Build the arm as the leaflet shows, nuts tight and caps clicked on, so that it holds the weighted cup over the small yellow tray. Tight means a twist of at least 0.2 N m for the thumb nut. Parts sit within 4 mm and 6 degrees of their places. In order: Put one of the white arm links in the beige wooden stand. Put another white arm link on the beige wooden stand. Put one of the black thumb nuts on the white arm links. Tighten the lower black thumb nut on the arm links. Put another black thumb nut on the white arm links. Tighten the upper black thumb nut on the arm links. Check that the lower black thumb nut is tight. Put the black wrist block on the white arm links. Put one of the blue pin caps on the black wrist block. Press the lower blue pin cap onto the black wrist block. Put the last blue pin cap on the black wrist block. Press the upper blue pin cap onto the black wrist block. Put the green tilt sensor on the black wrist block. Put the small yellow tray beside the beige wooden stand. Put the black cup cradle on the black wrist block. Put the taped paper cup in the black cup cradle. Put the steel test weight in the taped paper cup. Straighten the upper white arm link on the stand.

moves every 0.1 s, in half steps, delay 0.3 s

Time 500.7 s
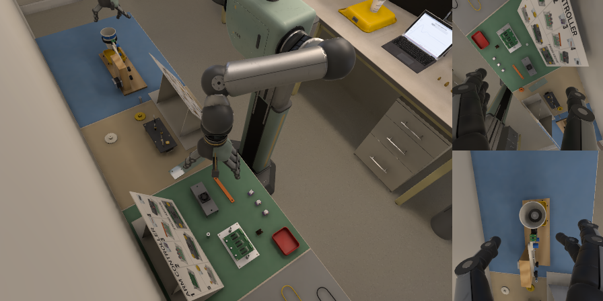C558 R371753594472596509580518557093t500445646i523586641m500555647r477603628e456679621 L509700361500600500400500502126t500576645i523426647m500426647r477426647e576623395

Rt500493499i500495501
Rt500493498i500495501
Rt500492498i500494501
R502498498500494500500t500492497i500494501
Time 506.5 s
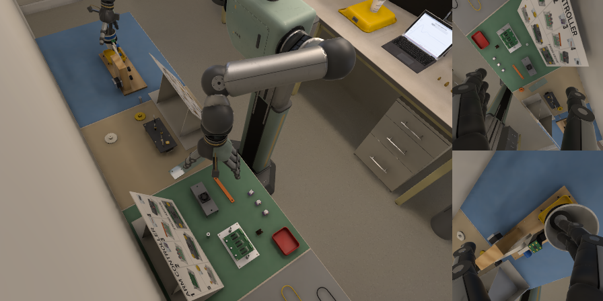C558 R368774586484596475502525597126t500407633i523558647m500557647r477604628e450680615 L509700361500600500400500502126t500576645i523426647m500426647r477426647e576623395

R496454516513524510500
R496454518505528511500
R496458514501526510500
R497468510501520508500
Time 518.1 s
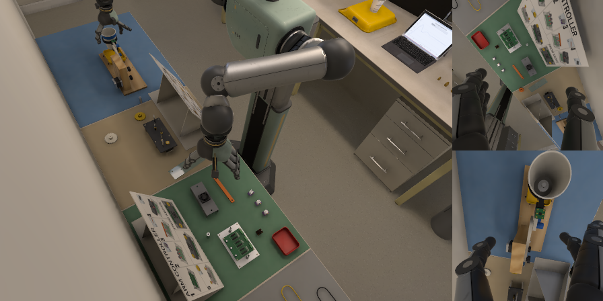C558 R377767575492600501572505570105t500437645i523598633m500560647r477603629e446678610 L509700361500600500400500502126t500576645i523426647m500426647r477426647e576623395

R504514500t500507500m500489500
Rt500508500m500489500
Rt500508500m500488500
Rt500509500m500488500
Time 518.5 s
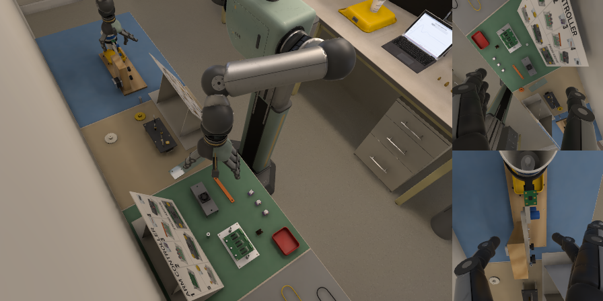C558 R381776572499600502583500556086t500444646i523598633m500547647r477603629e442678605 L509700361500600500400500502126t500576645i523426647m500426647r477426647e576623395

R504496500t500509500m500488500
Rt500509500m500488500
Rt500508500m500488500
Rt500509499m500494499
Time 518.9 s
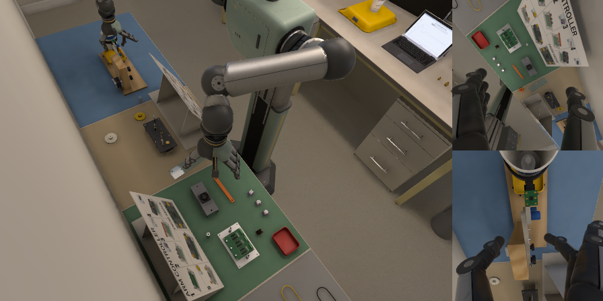C558 R381776572499600502583500556064t500452646i523598633m500534647r477603629e442678605 L509700361500600500400500502126t500576645i523426647m500426647r477426647e576623395

Rt500510499m500494499
Rt500511500m500496500
Rt500512500
Rt500512500
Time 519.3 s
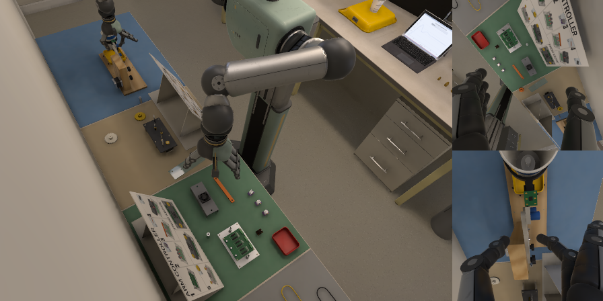C558 R381776572499600502583500556043t500462645i523598633m500522647r477603629e442678605 L509700361500600500400500502126t500576645i523426647m500426647r477426647e576623395

Rt500502499i500504496m500496499
Rt500508497i500502498m500486495r500498502
Rt500502500i500504496m500501500r500499500
R502504500t500504500m500504501
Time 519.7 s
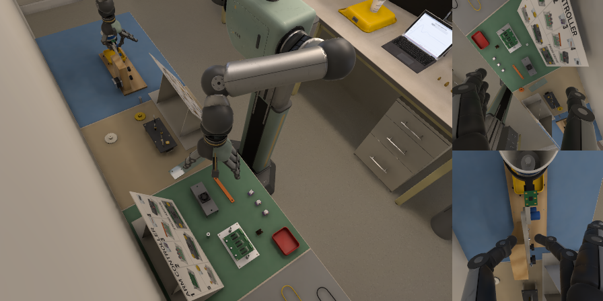C558 R381776572499600502583500556027t500474645i523598633m500519647r477603629e442678605 L509700361500600500400500502126t500576645i523426647m500426647r477426647e576623395

R502514500498500500500t500502501r500501499
R502526500t500504499i500504497m500493498r500502499
R502534498t500499501i500504496m500501501
R502536500t500500501m500502501r500503497
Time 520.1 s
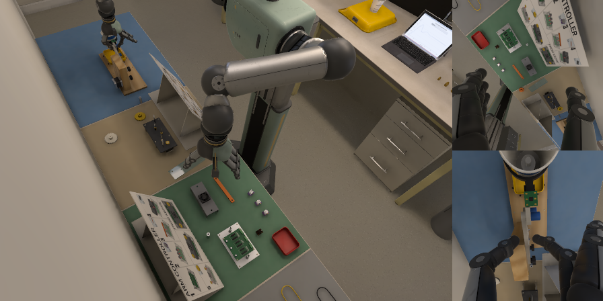C558 R381777572499600502583500556022t500477644i523597634m500517646r477599632e442678605 L509700361500600500400500502126t500576645i523426647m500426647r477426647e576623395

R502532500t500500501i500503497
R504524500
R504516500m500501500
R504508500
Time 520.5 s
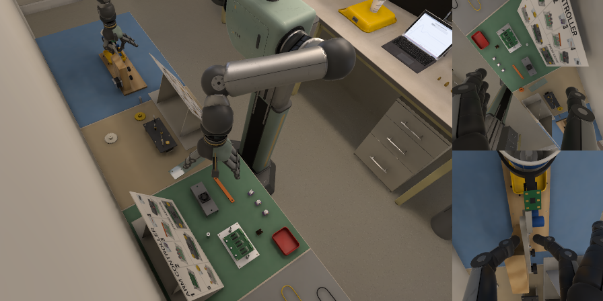C558 R380784572499600501583500556020t500478645i523600631m500516646r477601631e440680603 L509700361500600500400500502126t500576645i523426647m500426647r477426647e576623395

hold
hold
R502498498t500501500m500499500
Rt500504500m500495500
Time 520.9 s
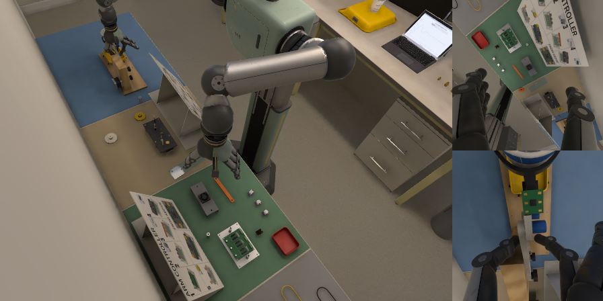C558 R381789572499600501583500556022t500479645i523602629m500519647r477603629e440681602 L509700361500600500400500502126t500576645i523426647m500426647r477426647e576623395

Rt500505500
Rt500505500m500494500
Rt500505500m500494500
Rt500505500m500494500
Rt500505500m500494500
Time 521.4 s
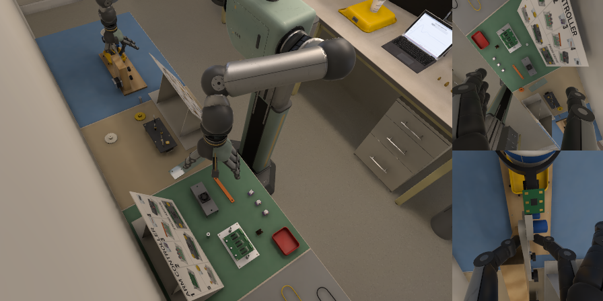C558 R380789572499600501583500556015t500482645i523602629m500515647r477603629e440682602 L509700361500600500400500502126t500576645i523426647m500426647r477426647e576623395

Rt500500499m500494500
Rt500502499m500497499
Rt500509496i500497502m500489494r500497503
Rt500517492i500495505m500478486r500494505
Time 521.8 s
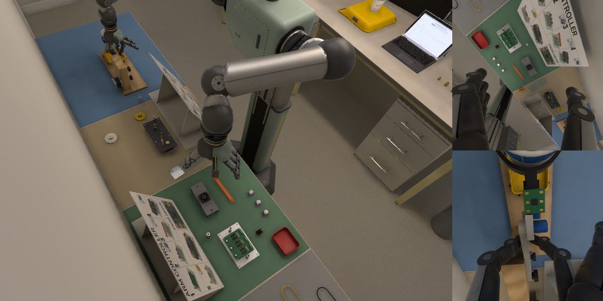C558 R380789572499600501583500556005t500486646i523602629m500508647r477603629e440682602 L509700361500600500400500502126t500576645i523426647m500426647r477426647e576623395

Rt500519491i500494505m500477486
Rt500519491i500494505m500477486r500494505
Rt500520489i500492506m500475483r500494505
Rt500521489i500495504m500474482r500493505
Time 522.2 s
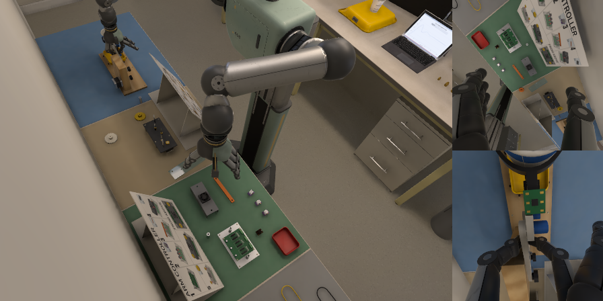C558 R380789572499600501583500556000t500488644i523600632m500503644r477599632e440682602 L509700361500600500400500502126t500576645i523426647m500426647r477426647e576623395

R508488501r500493505
R508486501t500521489m500475483
R508484501r500495503
Ri500499500
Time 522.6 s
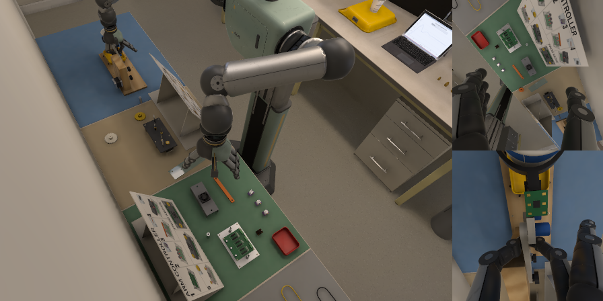C558 R380790572499600501583500556000t500492643i523589640m500499643r477592638e440682602 L508700361500600500400500502126t500576645i523426647m500426647r477426647e577623395

R508482501
Ri500499501r500496502
R508482499i500495503m500474481
hold
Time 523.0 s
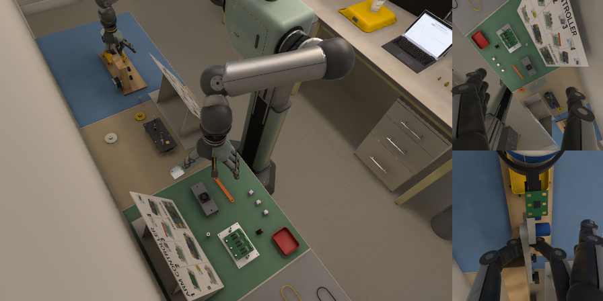C558 R380790572499600501583500556000t500492643i523588640m500500643r477586641e440682602 L508700361500600500400500502126t500576645i523426647m500426647r477426647e577623395

Ri500498501r500496502
Ri500499500
hold
Ri500498501r500498501
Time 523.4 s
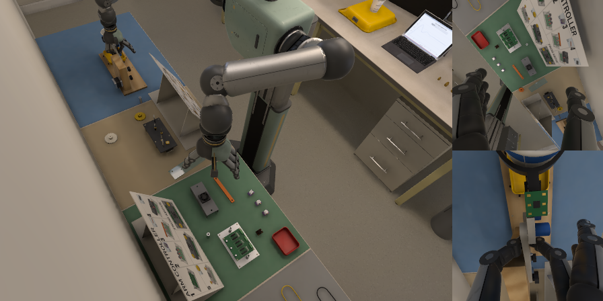C558 R380789572499600501583500556000t500491643i523584643m500500643r477582643e440682602 L508700361500600500400500502126t500576645i523426647m500426647r477426647e577623395

Ri500496502
R506482499
R506480499
hold
R506480499
Ri500498501r500499500
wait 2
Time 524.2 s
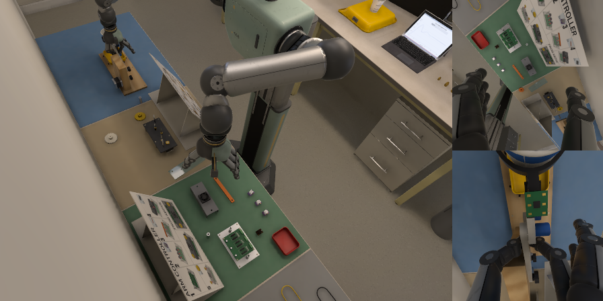C558 R380789572499600502583500556000t500491643i523580645m500500644r477579645e440682602 L508700361500600500400500502126t500576645i523426647m500426647r477426647e577623395

hold
R504480498
R504478498
R504478496
hold
hold
hold
R502478496
hold
R502476496498500502500
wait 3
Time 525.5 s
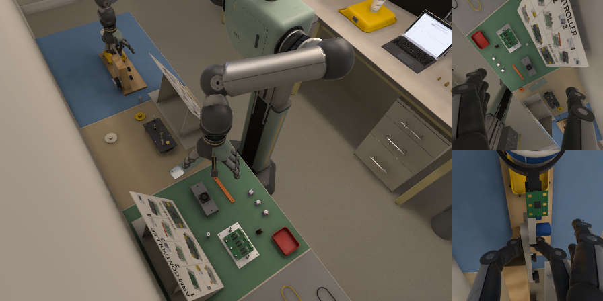C558 R380789572499600502583500556000t500492643i523579645m500500644r477579645e440682602 L508700361500600500400500502126t500576645i523426647m500426647r477426647e577623395

R504480498
R504482498
R504484498
hold
R506486499
R506488499
